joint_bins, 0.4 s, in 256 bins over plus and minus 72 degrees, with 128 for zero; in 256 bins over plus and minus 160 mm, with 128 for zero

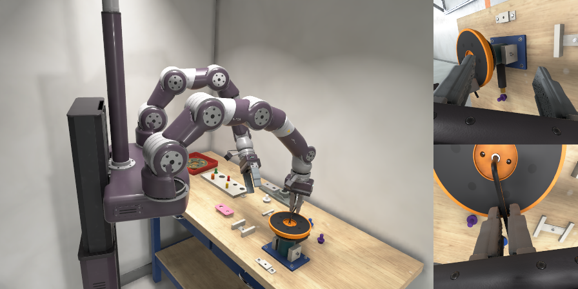R joints -11 46 38 49 0 48 -36, 550 -95 166, -1 -1 -100, -74 68 0, 13. L joints -1 30 44 86 72 48 -63, 432 28 201, 1 -71 -71, 0 71 -71, 74. Torso joints 832. Base. Camera -33 -990 787, 27 90 -35, 96 -27 4

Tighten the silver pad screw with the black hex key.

128 129 128 128 128 128 129 0 128 128 128 128 128 128 128 202 128 128 128 128
